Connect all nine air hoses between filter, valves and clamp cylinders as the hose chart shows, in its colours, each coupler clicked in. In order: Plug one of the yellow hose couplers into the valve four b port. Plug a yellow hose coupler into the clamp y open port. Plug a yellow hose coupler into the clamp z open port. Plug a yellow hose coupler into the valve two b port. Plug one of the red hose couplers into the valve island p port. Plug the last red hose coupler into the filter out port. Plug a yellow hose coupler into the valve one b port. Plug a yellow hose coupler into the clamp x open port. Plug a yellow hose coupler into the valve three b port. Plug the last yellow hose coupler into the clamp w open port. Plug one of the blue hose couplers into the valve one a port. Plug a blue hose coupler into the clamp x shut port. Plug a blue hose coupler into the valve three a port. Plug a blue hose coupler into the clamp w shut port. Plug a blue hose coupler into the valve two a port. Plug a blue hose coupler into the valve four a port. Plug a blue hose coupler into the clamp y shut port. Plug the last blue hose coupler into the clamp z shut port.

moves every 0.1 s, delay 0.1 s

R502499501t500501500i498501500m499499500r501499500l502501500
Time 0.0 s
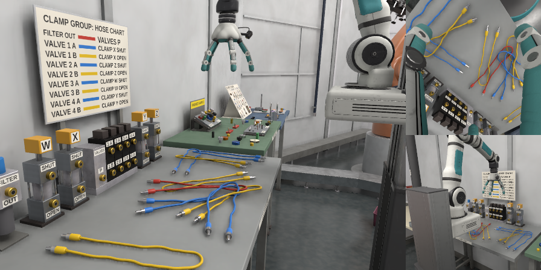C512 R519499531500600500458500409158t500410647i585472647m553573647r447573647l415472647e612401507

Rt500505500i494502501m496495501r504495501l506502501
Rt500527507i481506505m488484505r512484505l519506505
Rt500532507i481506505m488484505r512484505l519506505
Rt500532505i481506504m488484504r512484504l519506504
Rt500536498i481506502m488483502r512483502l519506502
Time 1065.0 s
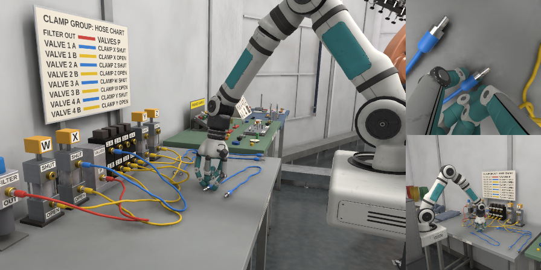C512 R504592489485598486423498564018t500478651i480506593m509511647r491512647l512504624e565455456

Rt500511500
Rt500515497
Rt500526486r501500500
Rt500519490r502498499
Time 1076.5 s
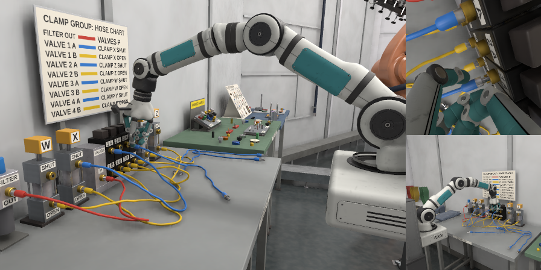C512 R440563511481598504511498599028t500480645i480506593m515521646r487517646l512503624e540478460

hold
hold
R503499500501499502500m502502501
R504499500502499503500
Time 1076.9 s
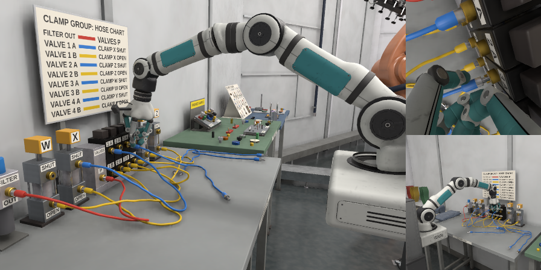C512 R440563511479598505511497599029t500479646i480506593m516522647r488516647l512503624e540477460

R506499499502499504500m501501500
R507500499502499505500m499499499
R508500499502498505500
R508500499502498504500
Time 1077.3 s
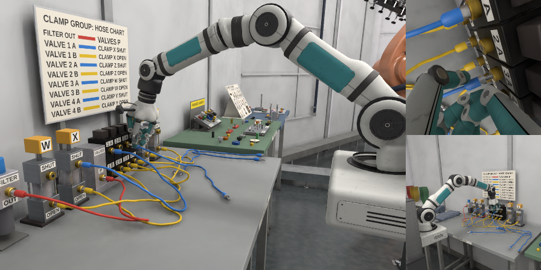C512 R442563510473596507509495599029t500479646i480506593m516522647r488516647l512503624e544472458

R507500499502499505500
R507500499502499505500
R507499499502498505500
R506500499503498505500
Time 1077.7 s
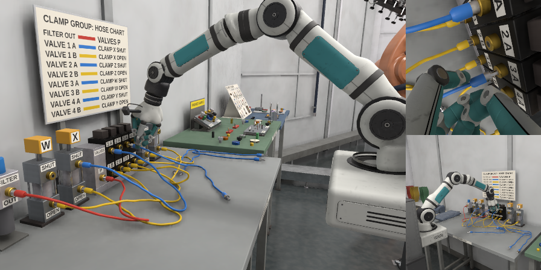C512 R445563510466593510507492599029t500479646i480506593m516522647r488516647l512503624e549467456

R505501499503498505500
R504501499503498506500
R504502500503498507500
R503502500503498507500
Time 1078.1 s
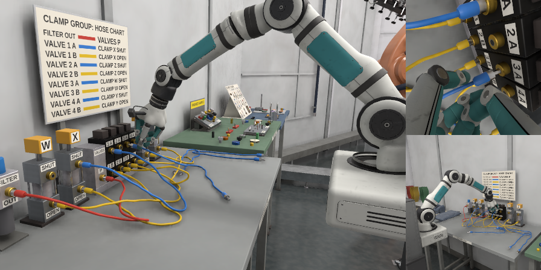C512 R446564509457589513505488599029t500479646i480506593m516522647r488516647l512503624e552463455

R502503500503498507500
R501503500503497508500
R502502500503498507500
R502502500503499505500
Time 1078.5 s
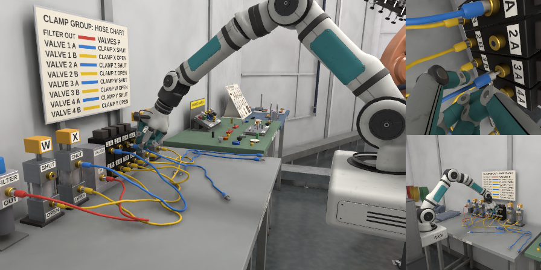C512 R446566509448584516503483599029t500479646i480506593m516522647r488516647l512503624e554461454

R502501500502499503500
hold
hold
hold
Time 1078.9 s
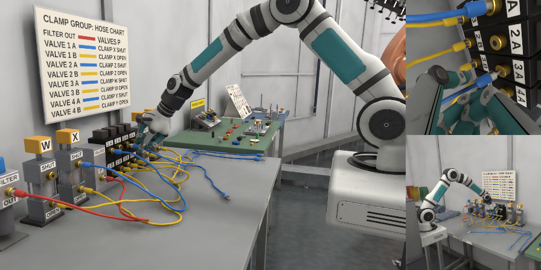C512 R446566509445582517503482598029t500479646i480506593m516522647r488516647l512503624e555461454

R500498500
R499497500
hold
hold
hold
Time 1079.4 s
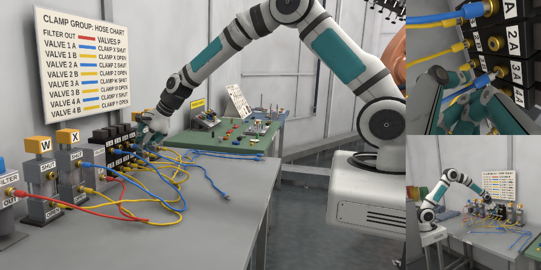C512 R446566509445582517503482598029t500479646i480506593m516522647r488516647l512503624e554461454

Rt500511501r505493500
hold
Rt500511500r505493500
Rt500505499r506493498
hold
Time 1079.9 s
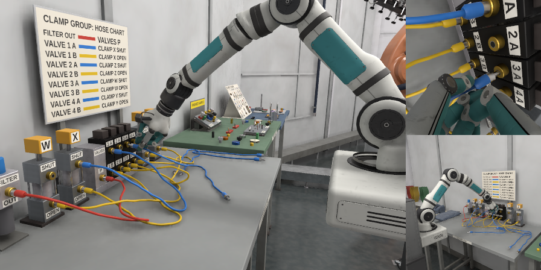C512 R446566509445582517503482598017t500490648i480506593m516522647r492510647l512503624e554461454

hold
hold
hold
Rt500505497
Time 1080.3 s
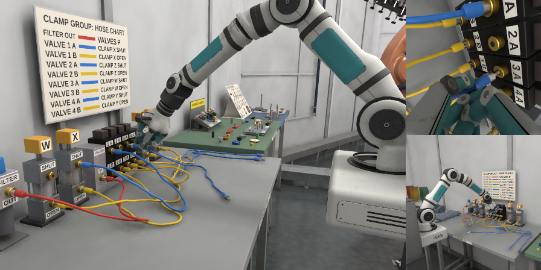C512 R446566510445582517503482598016t500489648i480506593m516522647r493507647l512503624e554461454

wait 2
R501498499499501499500
R501497499499501498500
R500497499499501497500
R500497499499502496500
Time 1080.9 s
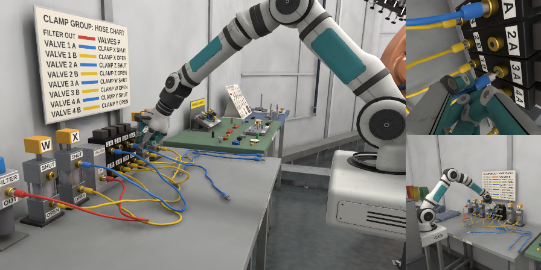C512 R446565509447583516503483598015t500489648i480506593m516522647r493507647l512503624e554461454

R500497500499502496500
R500497500498502497500
R499497500498501498500
R499497500500501498500t500507495
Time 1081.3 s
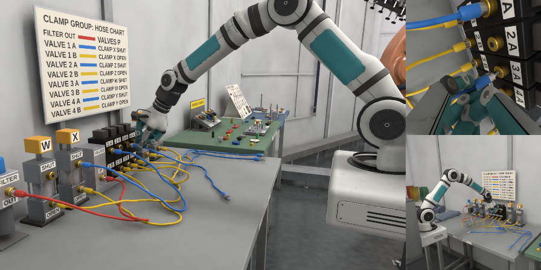C512 R445565509452586516505485599016t500489648i480506593m516522647r493507647l512503624e553462454

Rt500508494
R498498501500500500500t500509494
R498498501t500512492
R498498501t500516490r504498499
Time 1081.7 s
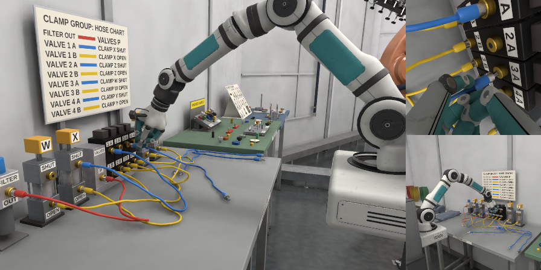C512 R445564509454587516505485599016t500489648i480506593m516522647r493506646l512503624e552462454

Rt500519488r507497498
Rt500521487r510496497
Rt500520488r511496497
Rt500518489r512497497
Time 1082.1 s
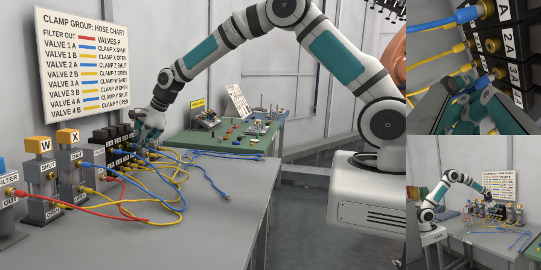C512 R444564509454587516505485599015t500489648i480506593m516522647r493507646l512503624e552463454

Rt500516491r514497496
hold
hold
R499499502
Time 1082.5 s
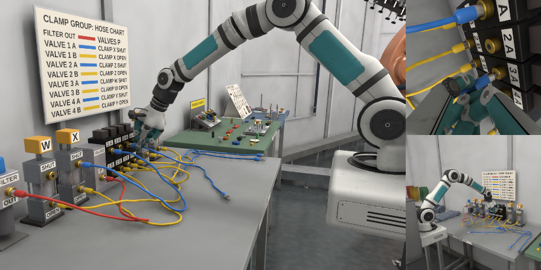C512 R444564509454587516505485599015t500489649i480506593m516522647r494506648l512503624e552463454

R498499502
R497498502t500499499r503498497
R496498502t500494500r504499497
R496498502t500492501r504500497
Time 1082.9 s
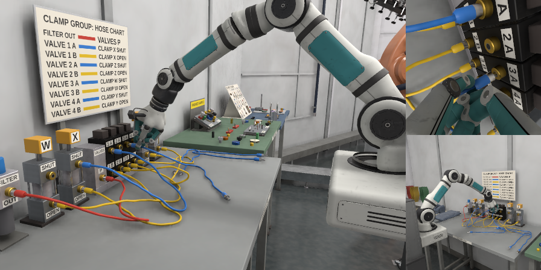C512 R444564509454588516505485599015t500489649i480506593m516522647r494507648l512503624e551463454

R496499502t500495500r507499496
R497499501t500505496r510498494
R497498501t500513493r513497494
R496498501t500515493r515496494
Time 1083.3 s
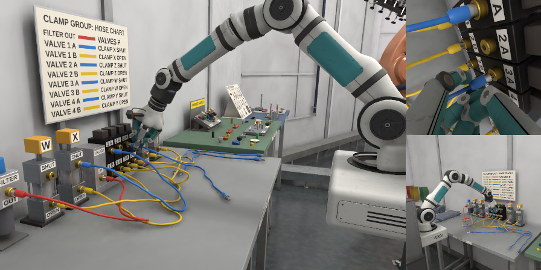C512 R442564510454588516505485599018t500484648i480506593m516522647r494506645l512503624e550464455

R496497501t500523487r514498497
Rt500527483r514499498
Rt500527483r513498497
R496498502t500526482r514493494
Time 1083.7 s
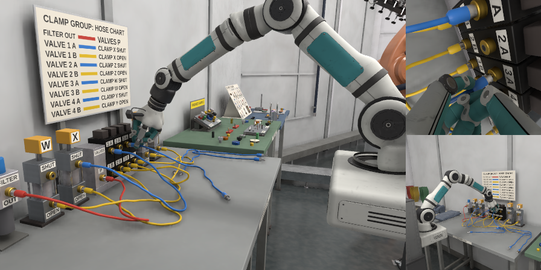C512 R442564510455588516505485599016t500493645i480506593m516522647r494513650l512503624e550465455

Rt500521486r514488491
hold
R496498504
R495498503
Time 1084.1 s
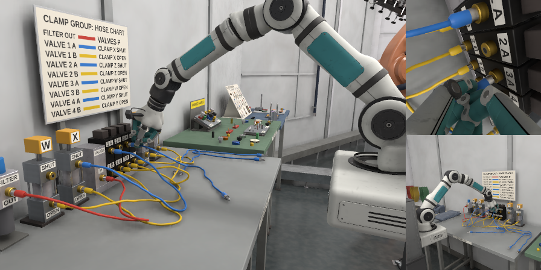C512 R442564509455588516506485599015t500496645i480506593m516522647r494515651l512503624e550464455

R495498502
R494498502
hold
hold
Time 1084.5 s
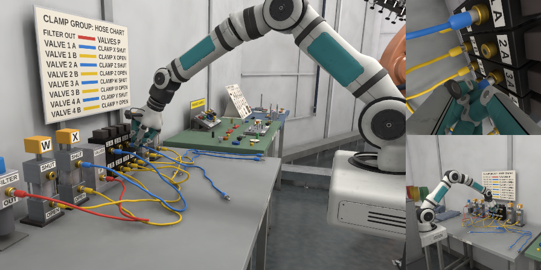C512 R442564509455588516506485599015t500497645i480506593m516522647r493516651l512503624e550465455

hold
R498498503
R500498503
R501498503
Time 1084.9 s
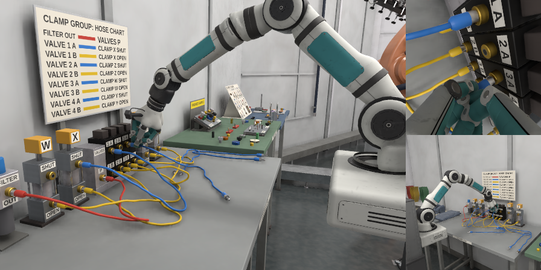C512 R442564509455588516506485599015t500498645i480506593m516522647r494516651l512503624e550464454

R503498503
R505498502
R506498502
Rt500492501m500499500r513486491
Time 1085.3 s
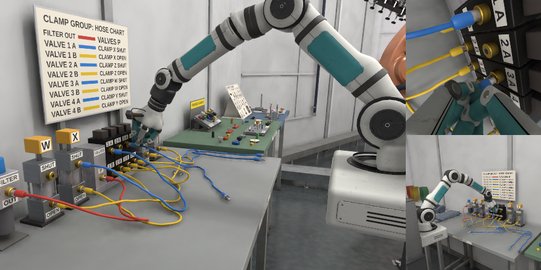C512 R443564509454587516505485599014t500499644i480506593m516522647r495516651l512504624e551463454

Rt500485504m500498500r513487491
Rt500485503m500499500r513488491
Rt500495500
Rt500505498r509493494
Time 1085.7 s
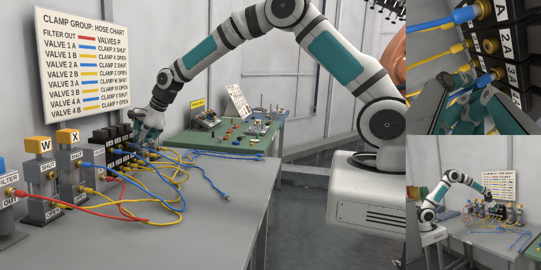C512 R444564510454587516506485599018t500485647i480506593m516521647r503509646l512504624e552463454

Rt500509498r508493494
Rr507494494
Rt500505499r507493494
hold
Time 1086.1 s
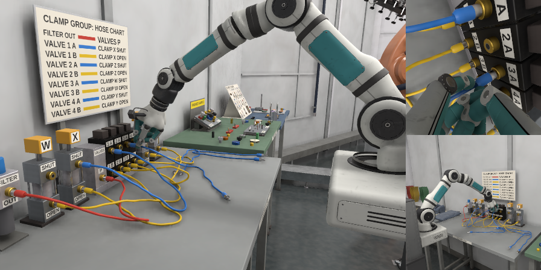C512 R444564509454587516506485599015t500490647i480506593m516521647r505509646l512504624e552463454

Rt500496499r499503500
Rt500494500r495507501
Rt500496499
Rt500500498r496507501
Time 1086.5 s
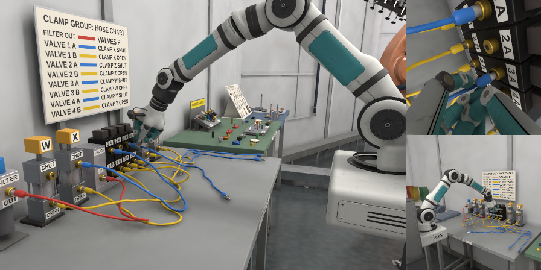C512 R443564509454587516506485599020t500485646i480506593m516521647r502514646l512504624e552463454

Rr496508501
Rr494503501
Rr493498501
Rt500499501r494495500
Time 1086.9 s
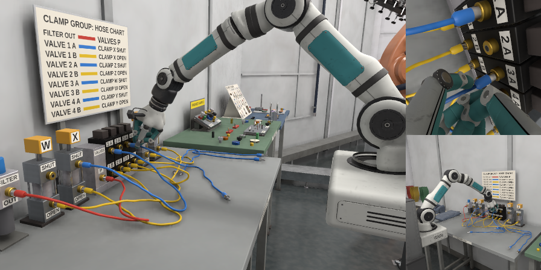C512 R443564509454587516505485599022t500487644i480506593m516521647r496518647l512504624e552463454

Rt500498501r496496500
Rt500497502r497497500
Rr498498500
hold
hold
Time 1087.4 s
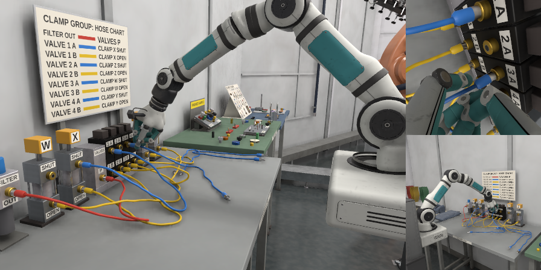C512 R443564509454587516505485599023t500484646i480506593m516521647r490513647l512504624e552463454

Rt500508500r505493499
hold
Rr505493498
hold
hold
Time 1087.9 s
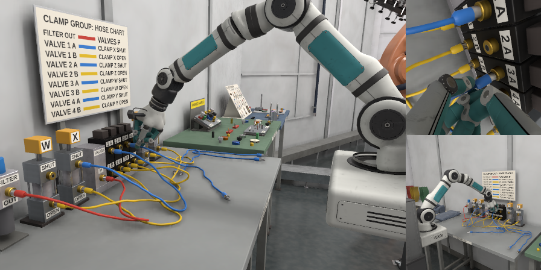C512 R444564509454587516505485599015t500490647i480506593m516521647r494509647l512504624e552463454

hold
hold
Rt500504498
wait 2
R500498501t500504497
R499498501
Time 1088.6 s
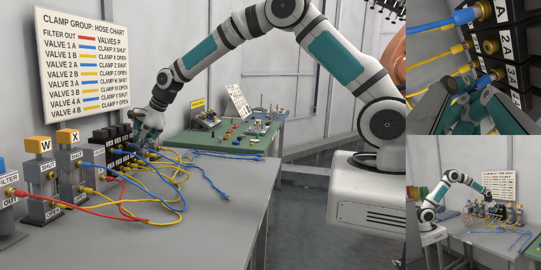C512 R443564509454587516505485599015t500490648i480506593m516521647r494508647l512504624e551463454

R499498501
R498498501t500505498
R497498502
R497498502t500504498
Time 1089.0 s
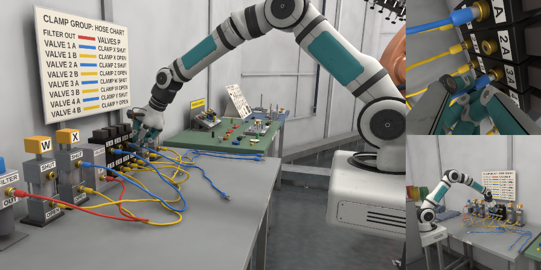C512 R443564509454587516505485599015t500490647i480506593m516521647r493507647l512504624e551464454

R497498502t500508494
R496498502t500509494
Rt500510493r506498498
Rt500513491r512497496
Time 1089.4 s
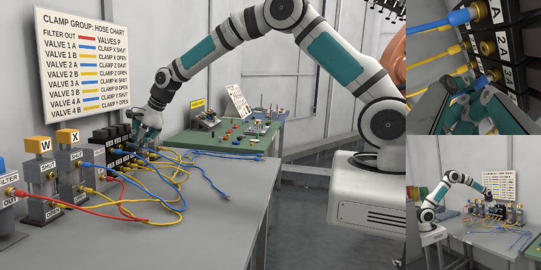C512 R442564510454588516505485599015t500491646i480506593m516521647r490506647l512504624e550464455

Rt500514490r517496494
Rt500515490r519496493
Rt500514491r519495492
Rt500512492r520493490
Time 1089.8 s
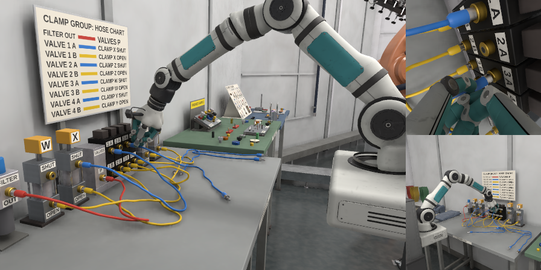C512 R442564509454588516505485599013t500494644i480506593m516521647r491507648l512504624e550464455

R497499503t500509493r520493489
R496500504
R495500504
R495500504
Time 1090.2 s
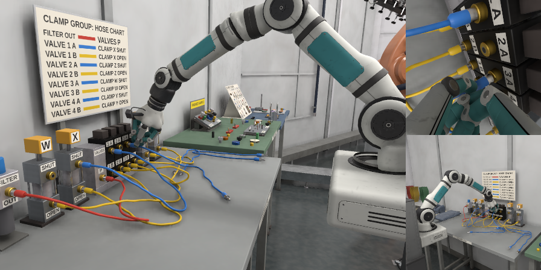C512 R442564509454588515505485599012t500495643i480506593m516521647r492508648l512504624e550465455

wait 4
Rt500506495r508495495
Rr511493493
Rt500508494r515491490
R497499503t500511492r518491489
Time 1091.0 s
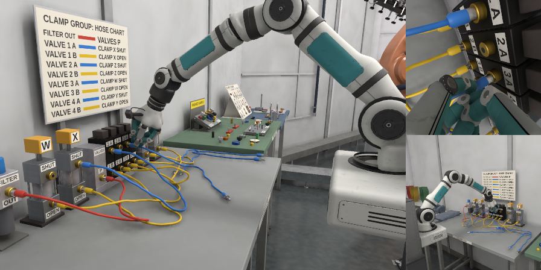C512 R442564510455588515505485599013t500494643i480506593m516521647r492507647l512504624e550465455

R499499503t500514490r519493489
R500499502t500516488r520493489
R502499501
R502499502
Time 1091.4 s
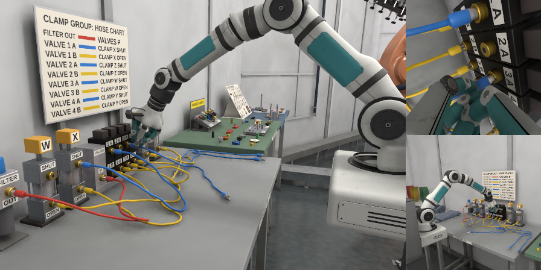C512 R442564509454588516505485599011t500496642i480506593m516521647r493509647l512504624e551464455

R503499502t500503498r504495497
R505499501t500504496r507491495
R506499500r509489494
Rt500503496r505494496
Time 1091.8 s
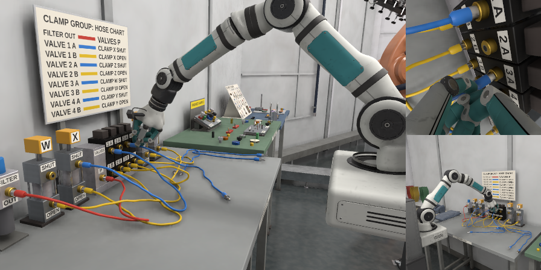C512 R443564510454587516505485599012t500495642i480506593m516521647r493508648l512504624e552463454

R505500499t500505496r504496497
Rt500504498r503497497
Rt500503500
hold
